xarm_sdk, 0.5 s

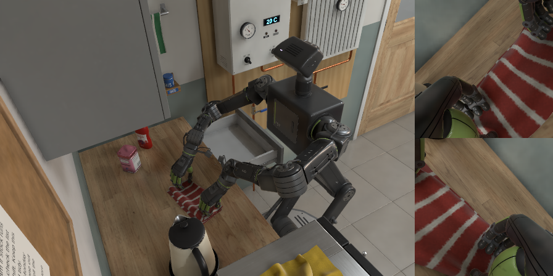R 540 -126 931, 1 0 -100, 94 34 1, 31, tips 15 24 124, 21 70 125, 4 70 125, -12 71 122, -27 73 109. L 497 56 933, 2 0 -100, -99 11 -2, 31, tips 15 -24 124, 21 -70 125, 4 -70 125, -13 -71 122, -28 -73 109. Base. Camera 798 879 2002, -28 -73 -62, -90 43 -9
right.set_servo_cartesian([540.0, -126.2, 930.6, 179.5, -0.1, 109.8])
right.set_gripper_position(273)
right.move_thumb(15.2, 24.2, 123.9)
right.move_index(21.1, 70.0, 125.0)
right.move_middle(4.2, 70.2, 125.1)
right.move_ring(-12.4, 70.9, 121.6)
right.move_little(-27.5, 73.1, 109.1)
left.set_servo_cartesian([497.1, 56.2, 932.9, -179.1, 0.0, -96.3])
left.set_gripper_position(277)
left.move_thumb(15.0, -23.9, 124.2)
left.move_index(21.0, -70.2, 125.3)
left.move_middle(4.0, -70.2, 125.3)
left.move_ring(-12.7, -70.8, 121.8)
left.move_little(-28.0, -72.5, 109.2)
base.move(0.0, 0.0, 0.0)

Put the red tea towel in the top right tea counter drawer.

right.set_servo_cartesian([540.0, -126.7, 927.4, 179.4, -0.1, 109.8])
right.set_gripper_position(276)
right.move_thumb(15.3, 23.9, 124.0)
right.move_index(21.1, 70.5, 125.4)
right.move_middle(4.1, 70.8, 125.1)
right.move_ring(-12.5, 70.6, 121.7)
right.move_little(-27.5, 72.6, 109.0)
left.set_servo_cartesian([497.2, 56.2, 928.6, -179.4, 0.3, -96.1])
left.set_gripper_position(279)
left.move_thumb(15.1, -23.5, 124.3)
left.move_index(21.0, -70.3, 125.3)
left.move_middle(3.9, -69.9, 125.3)
left.move_ring(-12.8, -70.7, 121.9)
left.move_little(-27.9, -72.4, 109.2)
